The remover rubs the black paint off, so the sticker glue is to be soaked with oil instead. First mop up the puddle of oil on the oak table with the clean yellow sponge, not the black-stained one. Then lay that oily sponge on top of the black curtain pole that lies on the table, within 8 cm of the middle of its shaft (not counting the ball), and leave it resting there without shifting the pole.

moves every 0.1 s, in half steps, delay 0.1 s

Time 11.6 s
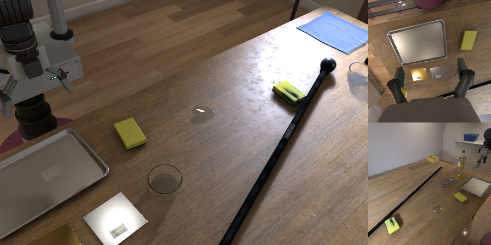C545 R422640399500600500577500563126e363532500

hold
B500505500
B500518500
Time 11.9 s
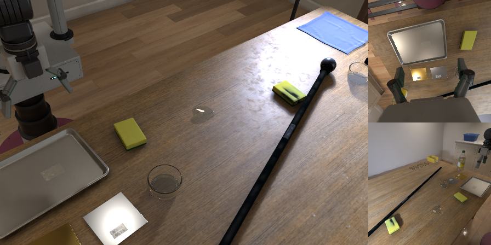C545 R422640399500600500577500563126e363532500

B500534500
B500546500
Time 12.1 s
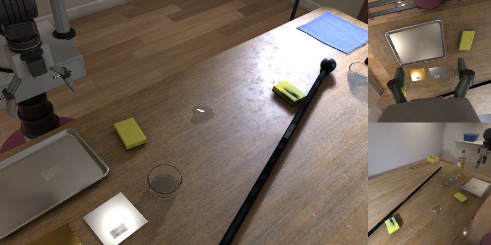C545 R426640402500600500577500563126e366532502

B500549500
B500542500
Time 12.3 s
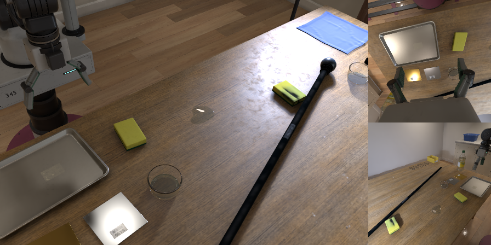C545 R434640408500600500577500563126e373532508

B500528500
B500511500
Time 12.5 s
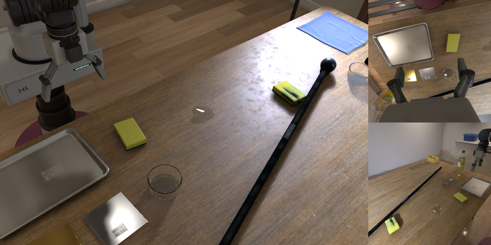C545 R441640414500600500577500563126e381532515

hold
hold
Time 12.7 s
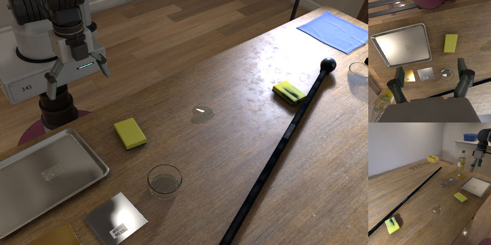C545 R442640415500600500577500563126e383532517

hold
hold
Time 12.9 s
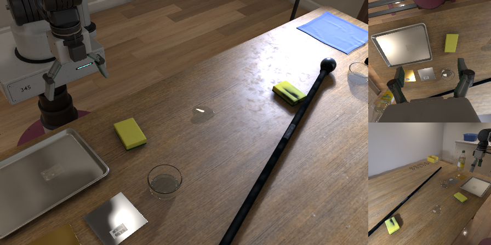C545 R442640415500600500577500563126e383532516

R502502501
R510512506500502500500
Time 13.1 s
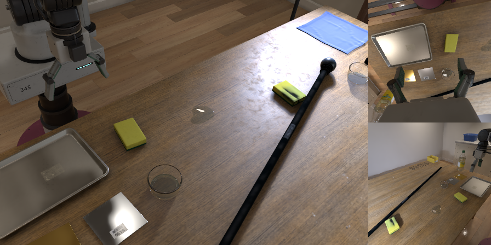C545 R442640415500600500577500563126e383532516

R519526515500504500493
R534548524500506500500
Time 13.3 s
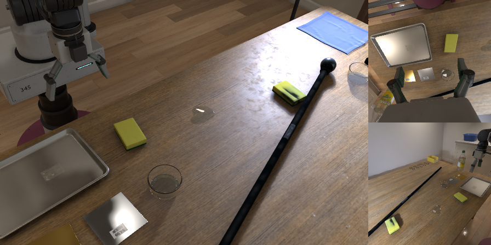C545 R442641415500600500578500563126e383532516

R545568533500510500488
R559584542500512500500
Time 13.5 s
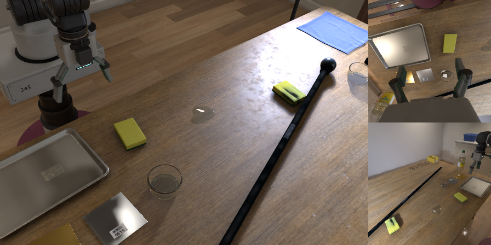C545 R445645417500600500579500562117e384532515

R564594548500514500494
R569598551500514500500
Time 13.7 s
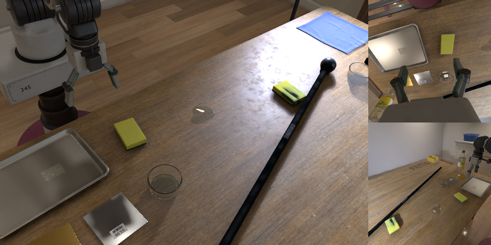C545 R450652420500600500581500559111e386533513

R569600551501514498494
R568600550501514498500
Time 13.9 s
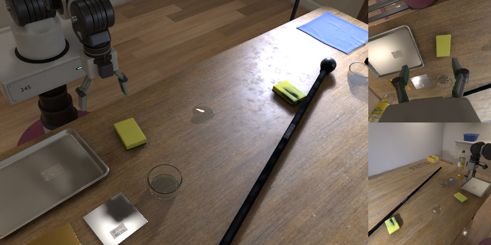C545 R456660424499600499583501555105e389533509

R564598545501512498500
R550588537500510500500
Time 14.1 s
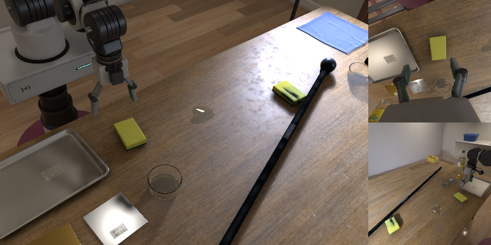C545 R461668428500600499585500552101e394535505

R533578526
R517560513
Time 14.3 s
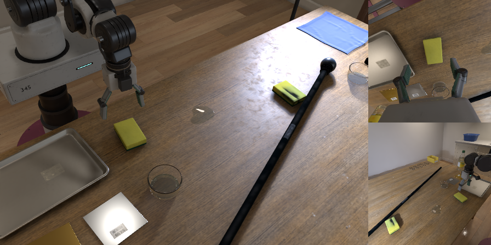C545 R465675431500600499587501550101e399536501

R507544507501502498503
R503528502503502499503
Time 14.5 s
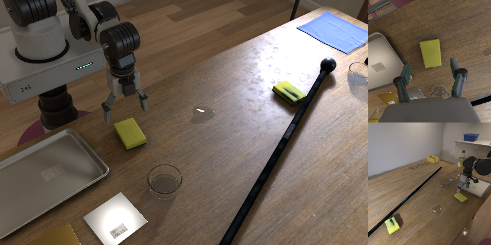C545 R467680432500600499587501549101e403538498

R502518501503500499503
R502510501500500500496
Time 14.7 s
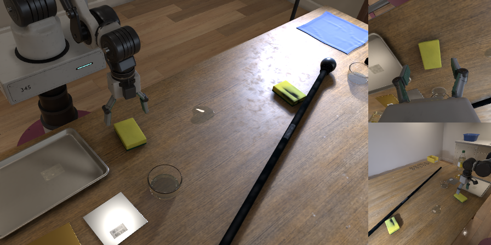C545 R467682433500600500587500549104e405539497

R500506500500500500500
hold
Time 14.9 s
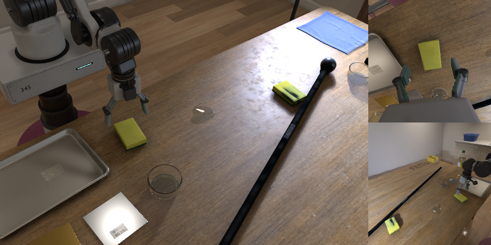C545 R467683433500600500587500549101e406539496

hold
hold
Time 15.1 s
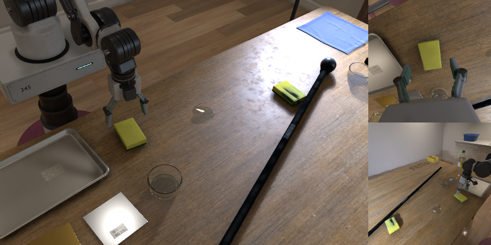C545 R467683433500600500587500549100e406539496

hold
hold
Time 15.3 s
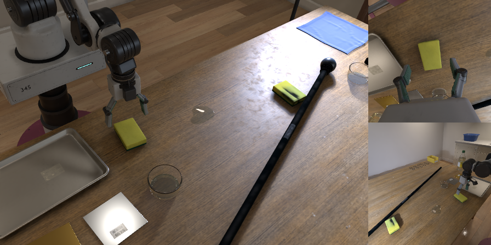C545 R467683433500600500587500549100e406539496

R503520499
R504540500500498500493
